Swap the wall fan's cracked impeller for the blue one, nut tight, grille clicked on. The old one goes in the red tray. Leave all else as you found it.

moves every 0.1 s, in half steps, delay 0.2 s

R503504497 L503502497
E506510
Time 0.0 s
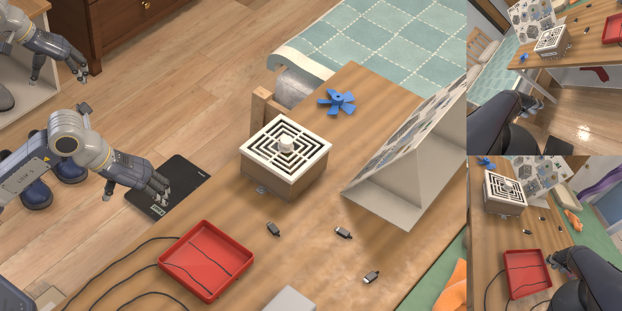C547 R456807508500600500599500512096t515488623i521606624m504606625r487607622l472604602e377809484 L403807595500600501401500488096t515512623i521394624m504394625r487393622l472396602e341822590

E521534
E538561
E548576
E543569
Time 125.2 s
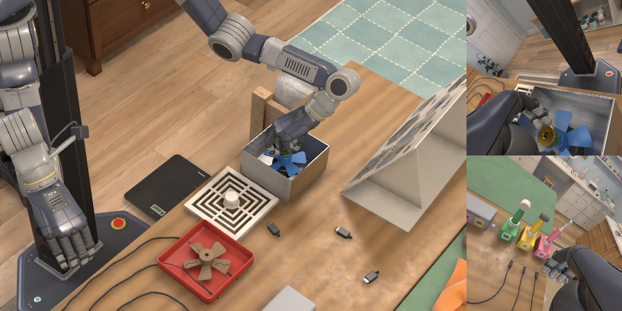C547 R433790463500600500561500421062t514508625i521585625m504586625r488586622l472588609e402806515 L540844578500600500597500525036t516479624i524427626m507428625r490457558l478459552e501791615

L496500499501394498500r500499503l501502503
L498500499502394499500r500499503
L498502499500392500500r500500502l501500502
L498502501500392500500
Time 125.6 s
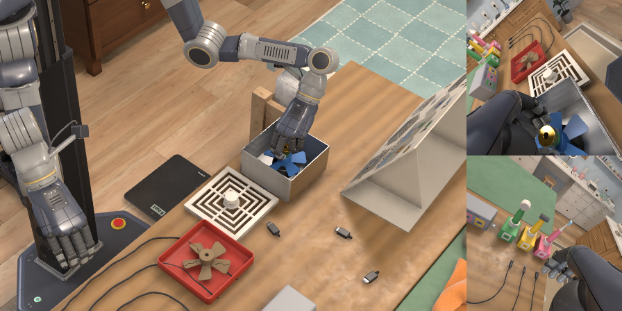C547 R433789463500600500562500421062t514508625i521585625m504586625r488586622l472588609e402806515 L540844579501600500549499587039t515480624i524426625m507427625r490459564l479462557e485802621

L496502499500394500500r500501501l500499501
L496502499500394500500l500500501
L496502499502396499500l500500501
L497502497502404499500
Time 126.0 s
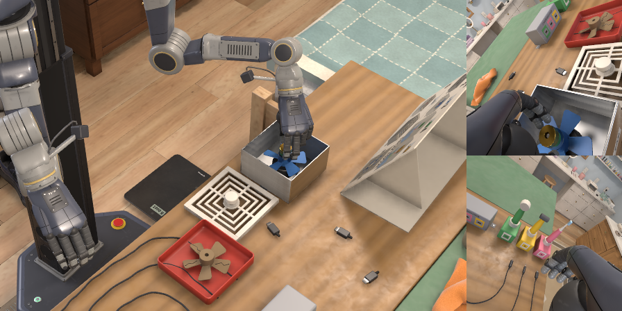C547 R433790463500600500561500421062t514508625i521585625m504586625r488586622l472588609e402806515 L540844579500600500469500595039t515480624i524426625m507427625r490460566l479461559e463809623

L496504495500412500500
L496504495502414499500
L496504495502414501500
L496502495501414502500
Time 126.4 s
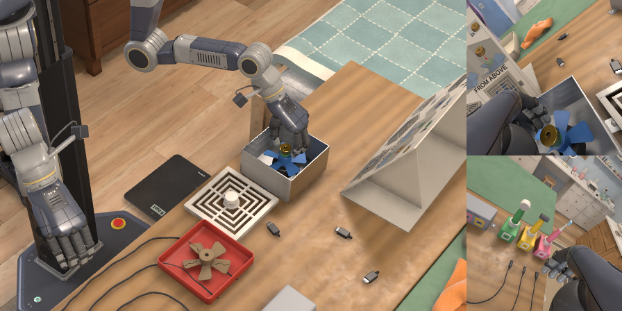C547 R433790463500600500561500421062t514508625i521585625m504586625r488586622l472588609e402806515 L540844579500600499414500550039t515480624i524426625m507427625r490460566l479461559e449810625

L496504495502412501500
L496504495502408499500
L496502495502402501500
L496502495501396502500
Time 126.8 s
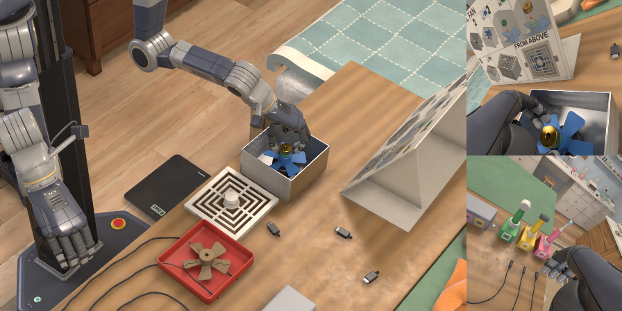C547 R433790463500600500562500421062t514508625i521585625m504586625r488586622l472588609e402806515 L540844579500600500401500486039t515480624i524426625m507427625r490460566l479461559e452810625

L498502494501392502500e587480449
L497502497501394502500
L497500497501414504500
L494500495501438504500
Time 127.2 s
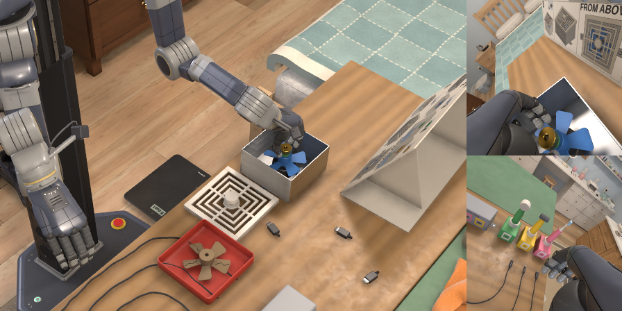C547 R433790463500600500561500421062t514508625i521585625m504586625r488586622l472588609e402806515 L540844579502600499440500420039t515480624i524426625m507427625r490460566l479461559e469807615

L495500497501452502500
L498500499500456500500e522484475
L500500500500454500500e506484457
L499500498500452500500e497480440
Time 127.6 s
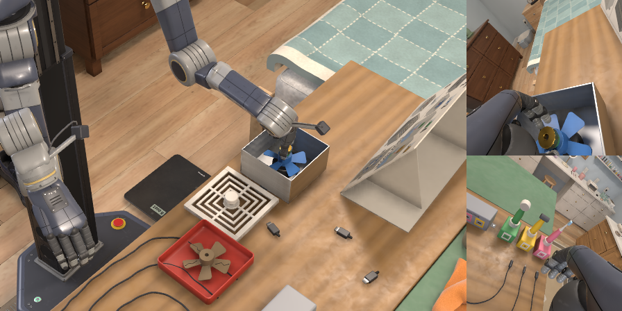C547 R433790463500600500562500421062t514508625i521585625m504586625r488586622l472588609e402806515 L540844579501600500484500401039t515480624i524426625m507427625r490460566l479461559e478803604

L497502497501450502500e502474437
L495502497501448502500e512466442
L496502499500442500500e523460451
L498502501499422498500e544446452
